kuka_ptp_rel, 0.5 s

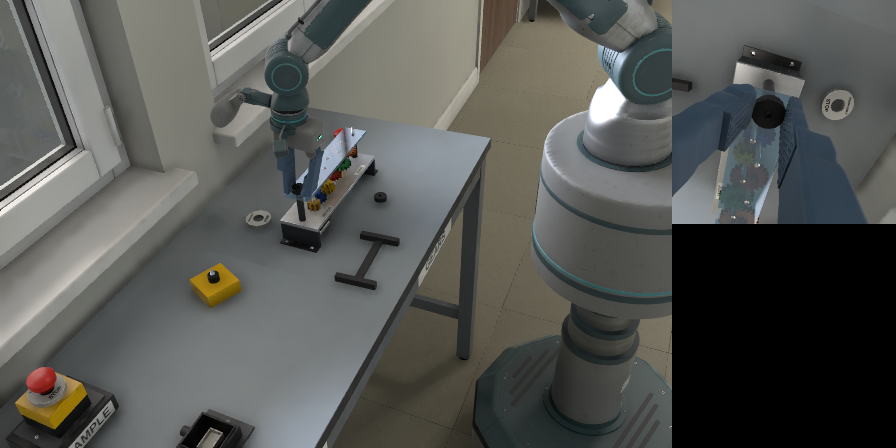R joints -43 43 92 -3 40 119, 488 422 129, 8 3 -100, 95 28 9, 25. Torso joints 170. Base. Camera -342 1108 858, 57 -55 -61, -73 -68 -8

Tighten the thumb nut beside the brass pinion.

PTP_REL {A1 -0.34, A2 0.50, A3 -1.04, A4 -2.67, A5 3.22, A6 40.10}
GRIP(0.0)
